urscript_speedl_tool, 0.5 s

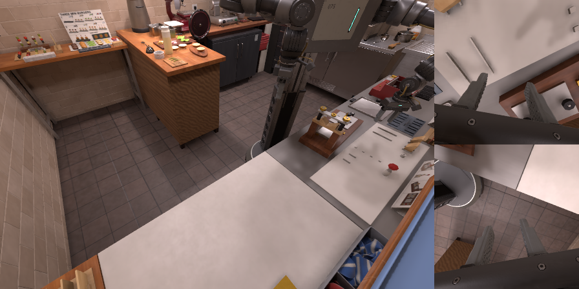R 273 398 712, 0 100 0, -35 0 -94, 42. L 904 597 787, 0 100 0, -100 0 10, 60. Base. Camera 1580, 0 71 70, 100 0 0

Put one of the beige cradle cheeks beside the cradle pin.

speedl(in_tool([0.000, 0.000, 0.000, 0.00, 0.00, 0.00]), a=5) # right
rq_move(159) # right
speedl(in_tool([0.150, -0.184, 0.025, 0.01, 0.00, -0.98]), a=5) # left
rq_move(117) # left
set_base([0.000, 0.000, 0.000])
